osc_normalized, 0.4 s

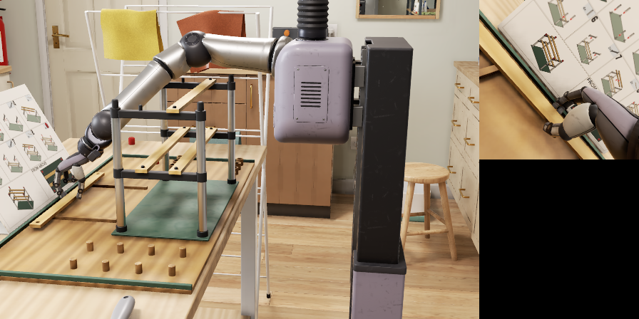R 638 -50 28, 0 0 -100, 100 0 0, 26, tips 13 20 105, 20 58 106, 6 59 105, -8 34 55. Base. Camera -17 1411 556, 15 -95 -27, -99 -16 0

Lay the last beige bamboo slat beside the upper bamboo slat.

[-0.004, 0.003, 0.073, 0.000, 0.000, 0.000, 0.80, 0.003, 0.027, -0.010, -0.005, -0.015, -0.007, 0.000, -0.007, -0.004, 0.000, 0.000, 0.000, 0.000, 0.000, 0.000]
